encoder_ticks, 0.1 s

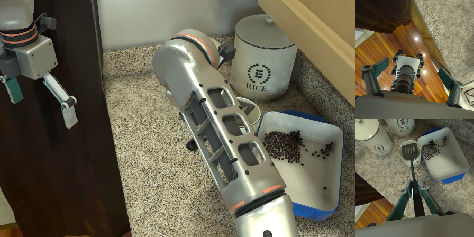R joints 120 61 -82 112 127 -114 -93, 579 -350 221, 49 2 -87, 3 -100 0, 18. L joints 134 7 -90 90 -91 115 -133, 418 -31 233, 0 0 -100, 0 -100 0, 144. Torso joints 229. Camera 39 -581 766, 64 37 -67, 50 -86 0
3418,2747,1116,3324,3496,749,989,18,3576,2125,1023,3072,1018,3358,530,144,229

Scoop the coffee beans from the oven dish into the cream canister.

3373,2813,1160,3236,3526,792,672,0,3576,2124,1022,3071,1018,3359,529,144,229
